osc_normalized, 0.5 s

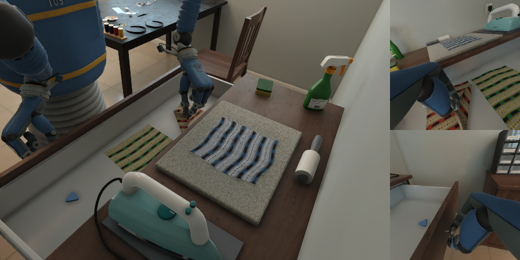R 348 -310 46, 53 -4 -85, -5 -100 1, 14, tips 25 40 199, 32 88 200, 11 73 101, -19 70 90. L 591 200 70, 0 -32 -95, -99 15 -5, 0, tips 27 -64 196, 31 -87 198, 11 -72 101, -19 -69 90. Camera 1048 -559 730, -36 66 -65, 84 54 8

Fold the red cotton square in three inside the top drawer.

[0.000, 0.003, 0.001, 0.000, 0.000, 0.000, 1.00, 0.000, 0.000, 0.000, 0.000, 0.000, 0.000, 0.000, 0.000, 0.000, 0.000, 0.000, 0.000, -0.305, 0.062, -0.114, 0.071, 0.000, -0.002, 1.00, 0.000, 0.000, 0.000, 0.000, 0.000, 0.000, 0.000, 0.000, 0.000, 0.000, 0.000, 0.000]
